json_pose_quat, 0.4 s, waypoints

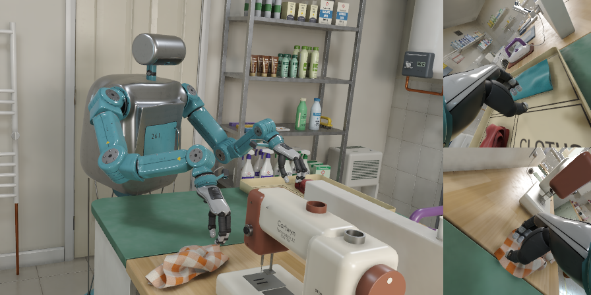R 646 -405 905, -1 0 -100, 85 -53 -1, 31, tips 15 24 124, 21 70 125, 4 70 125. L 653 119 956, 25 -3 -97, -96 13 -25, 30, tips 15 -24 124, 21 -69 125, 4 -70 125. Base. Camera 1228 -1454 1417, -48 85 -21, 86 50 7
{"right": {"position": [0.646, -0.405, 0.905], "rotation": [0.003, -0.875, -0.485, 0.004], "gripper": 0.031, "thumb": [0.015, 0.024, 0.124], "index": [0.021, 0.070, 0.125], "middle": [0.004, 0.070, 0.125]}, "left": {"position": [0.653, 0.119, 0.956], "rotation": [0.085, -0.652, 0.748, -0.095], "gripper": 0.030, "thumb": [0.015, -0.024, 0.124], "index": [0.021, -0.069, 0.125], "middle": [0.004, -0.070, 0.125]}, "base": [0.000, 0.000, 0.000]}

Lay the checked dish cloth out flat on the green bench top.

{"right": {"position": [0.646, -0.404, 0.875], "rotation": [0.001, -0.879, -0.476, 0.000], "gripper": 0.032}, "left": {"position": [0.652, 0.119, 0.957], "gripper": 0.031, "index": [0.021, -0.070, 0.125]}}
